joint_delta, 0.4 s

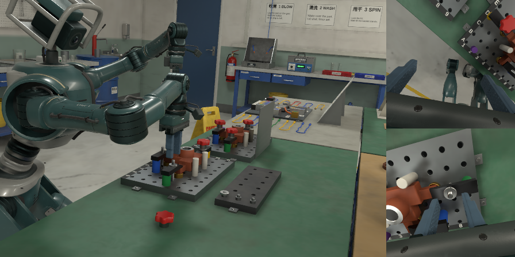R joints 93 39 -80 109 -84 100 -81, 420 -137 114, 1 1 -100, -47 -88 -1, 38. L joints 113 46 -78 96 -70 115 -124, 424 225 263, 0 0 -100, 0 -100 0, 110. Torso joints 271. Base. Camera 376 -1268 467, 8 97 -24, 100 -7 7

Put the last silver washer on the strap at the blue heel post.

R503508503463497509455505 B500500500
